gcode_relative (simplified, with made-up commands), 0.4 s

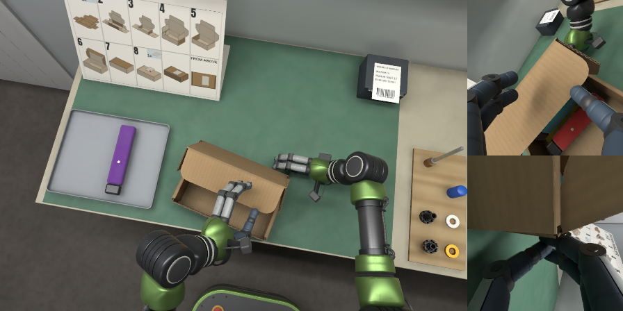R 638 42 816, 7 94 -34, 3 34 94, 0, tips 0 0 143, 12 2 146, -12 4 145. L 496 111 996, 81 -40 -43, -58 -45 -68, 61, tips 0 39 146, 12 -39 147, -12 -39 147. Base. Camera 391 128 1760, 25 4 -97, 19 -98 1

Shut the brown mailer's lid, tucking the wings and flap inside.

T2 G91 G1 X-14.8 Y4.2 Z-49.3 A-2.6 B6.3 C0.2 S63.5
T2 M100 (thumb) 0.0 1.0 0.3
